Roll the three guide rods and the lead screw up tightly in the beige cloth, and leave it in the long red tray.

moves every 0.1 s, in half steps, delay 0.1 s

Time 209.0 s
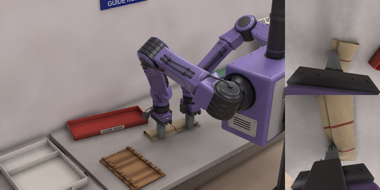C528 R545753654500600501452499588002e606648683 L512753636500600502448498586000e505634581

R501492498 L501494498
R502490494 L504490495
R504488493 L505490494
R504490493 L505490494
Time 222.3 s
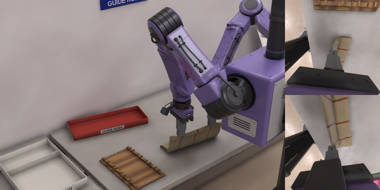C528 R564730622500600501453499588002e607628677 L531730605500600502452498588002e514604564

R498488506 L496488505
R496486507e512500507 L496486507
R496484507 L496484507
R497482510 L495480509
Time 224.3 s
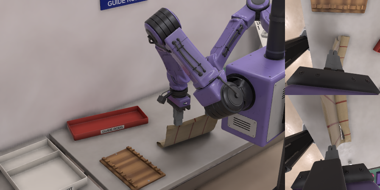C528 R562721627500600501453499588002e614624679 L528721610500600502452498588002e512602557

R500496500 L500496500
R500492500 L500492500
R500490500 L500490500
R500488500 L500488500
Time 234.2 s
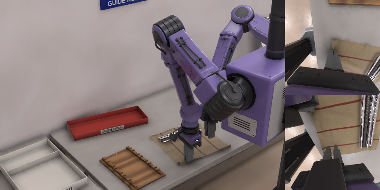C528 R561740617501600498453502588012e599635674 L538751592500600502452498588002e517615582

R428492549493498496500
R429498550493498496500
R430502549493498496500
R435508550494500498500
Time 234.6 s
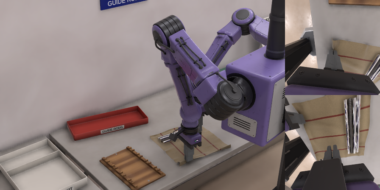C528 R547738627504600493452508588007e600640677 L538751592500600502452498588002e517615582

R437514547495500496503e488538498
R443520543494500498503e488544498
R451526540494500498496e485548496
R459530533
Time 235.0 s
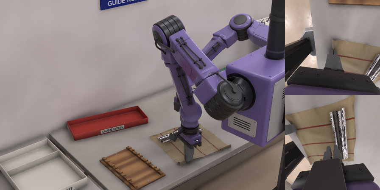C528 R538740634506599490452512587010e599645677 L538751592500600502452498588002e518615582

R467534527
R476534519
R485532511
R493522505
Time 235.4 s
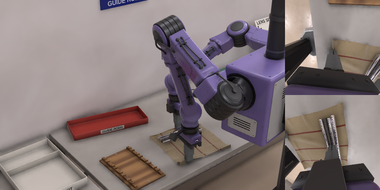C528 R531746639507599488452514587003e596652675 L538751592500600502452498588002e518615582

hold
hold
R500500500
hold
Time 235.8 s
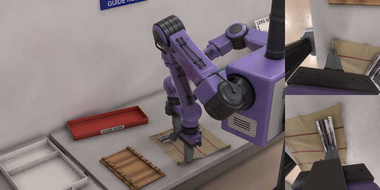C528 R531749640506599489452513587003e595653675 L538751592500600502452498588002e518615582

hold
R500502500
R500506500
hold
R502506501
R500502503
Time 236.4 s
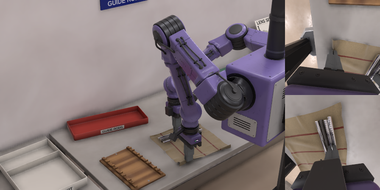C528 R531749640506599489452513587003e595654674 L538751592500600502452498588002e518615582

R499502504
R496502505
R495502506
R495500509
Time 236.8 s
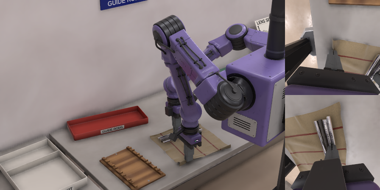C528 R530750640506599489452513587003e595654675 L538751592500600502452498588002e518615582

R494500510
R494500513
R494502513
R494500513
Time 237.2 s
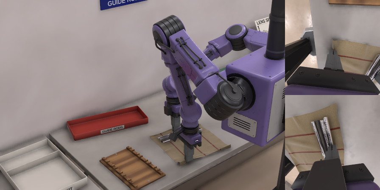C528 R529750642506599488452513587003e595655674 L538751592500600502452498588002e518615582

R491500514
R491500514
R493502512
R494502510
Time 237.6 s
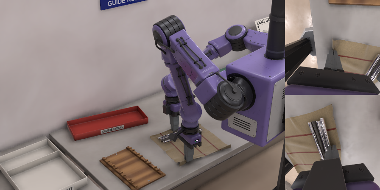C528 R528750644506599488452513587003e595655674 L538751592500600502452498588002e518615582

R495500509e503512503
R496500507e503510503
R496500507
R498500506
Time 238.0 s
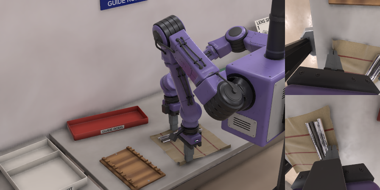C528 R527750646507599488452513587003e595657674 L538751592500600502452498588002e518615582

hold
R500498500
R502496501500498500506
R501492498504498501500
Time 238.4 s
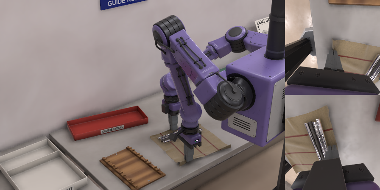C528 R527750646506599489452513587005e595657674 L538751592500600502452498588002e518615582

R504490495509500505507
R505490491515500507500
R506492490516500509500
R505496491515500507500
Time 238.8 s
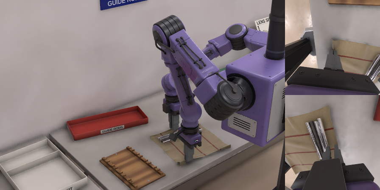C528 R528749645503600496451505587015e595653674 L538751592500600502452498588002e518615582

R502498494510500506500
R501502498506500505500
R500500500503500503500
hold
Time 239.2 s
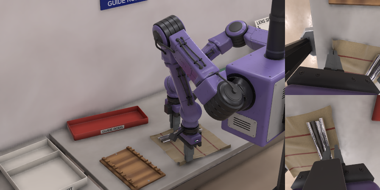C528 R528749645500600500451500587015e595651674 L538751592500600502452498588002e518615582

hold
hold
R501500496498500499496
R504500493494500498492
R507500485491500495500
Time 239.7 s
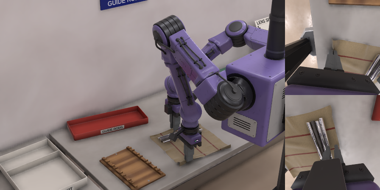C528 R528748644500600500452500588003e595651674 L538751592500600502452498588002e518615582

R510500482490500494500
R512500479488500493500
R511502481488500493500
R509502484488500493500
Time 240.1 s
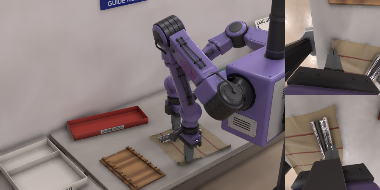C528 R529748642503600495452506587004e595651674 L538751592500600502452498588002e518615582

R507504488491500495500
R505506494494500498500
R503508497
R501508498
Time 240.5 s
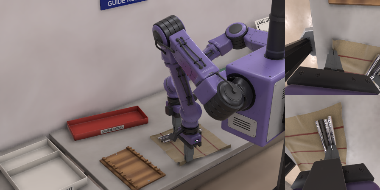C528 R531749640507599489452513587004e595653674 L538751592500600502452498588002e518615582

R500508500
hold
R499506502
R496506505
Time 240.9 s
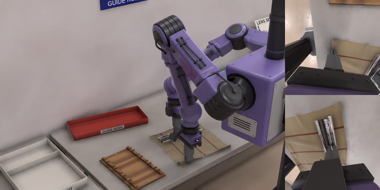C528 R531750640506599489452513587003e595654674 L538751592500600502452498588002e518615582

R495506509
R494506510
R494508510
R494506510e502512501
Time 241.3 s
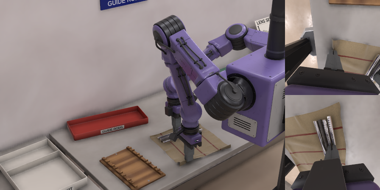C528 R530750641507599489452513587003e595654674 L538751592500600502452498588002e518615582

R493506512e502514501
R493506515
R493506515
R494506513
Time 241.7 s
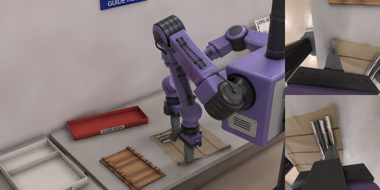C528 R529750643507599489452513587003e595656674 L538751592500600502452498588002e517615582

R494506513
R495506512
R495506512
R497506510
